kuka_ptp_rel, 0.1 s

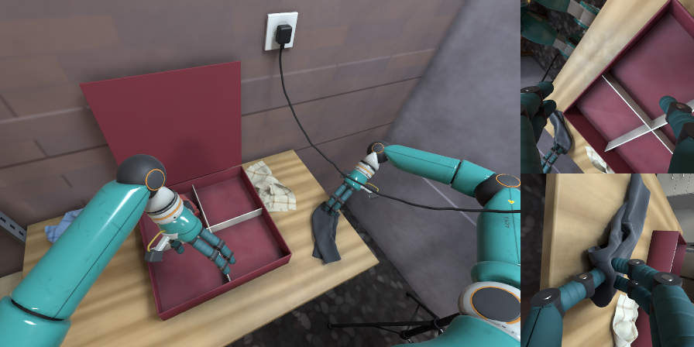R joints 82 90 -63 87 146 -75 -99, 487 -288 771, -17 75 -64, -14 63 77, 5, tips 0 -10 143, 12 12 146, -12 11 146. L joints 119 67 -65 92 121 -101 -86, 486 144 906, -31 -22 -93, 76 54 -38, 120, tips 0 70 145, 12 -68 146, -12 -68 146. Torso joints 306. Base. Camera 252 190 1447, 53 -39 -75, -51 -85 8

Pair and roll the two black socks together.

R: PTP_REL {A1 1.05, A2 0.62, A3 -0.09, A4 1.85, A5 -2.69, A6 0.79, A7 2.48}
R: GRIP(0.0)
R: SET_thumb({thumb_x 0.0, thumb_y -1.2, thumb_z 0.7})
R: SET_index({index_x 0.0, index_y 1.4, index_z 0.4})
R: SET_middle({middle_x 0.0, middle_y 1.5, middle_z 0.2})
L: GRIP(119.9)
